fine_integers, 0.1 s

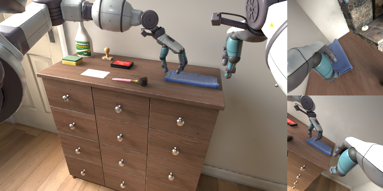R 780 -13 1084, 15 15 -98, 68 70 21, 45, tips 21 26 153, 30 91 155, 6 91 155. L 808 304 945, 4 -5 -100, -71 70 -7, 37, tips 21 -29 153, 30 -87 154, 6 -87 155. Camera 285 -365 1300, 41 75 -52, 88 -47 3
77998,-1346,108397,11519,28180,3036,4451,2116,2567,15350,2971,9055,15481,586,9060,15486,80829,30432,94463,-11960,28799,-969,3732,2133,-2928,15317,2998,-8717,15447,577,-8684,15479

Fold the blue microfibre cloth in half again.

78025,-1282,108368,11514,28188,3035,4484,2129,2541,15352,2966,9050,15476,589,9067,15482,81068,30045,92962,-11604,28990,-847,3712,2146,-2900,15320,2996,-8723,15444,578,-8690,15475
